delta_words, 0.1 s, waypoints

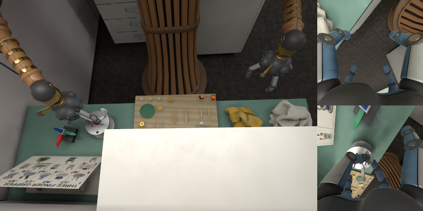R -503 946 311, 0 100 0, 37 0 93, 8, tips 0 -15 178, 116 0 177, 0 13 178, -116 0 177. L 455 1016 515, 0 100 0, -100 0 2, 150, tips 0 85 179, 85 0 179, 0 -84 179, -84 0 179. Base. Camera 1125, -10 94 34, 99 10 0

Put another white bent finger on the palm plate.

R right 1 down 7 tipleft 1 close 8t500512492i500500500m500481487r499500500 L right 1 down 1 close 1t500500500i500500500m500500500r500500500 B500500500
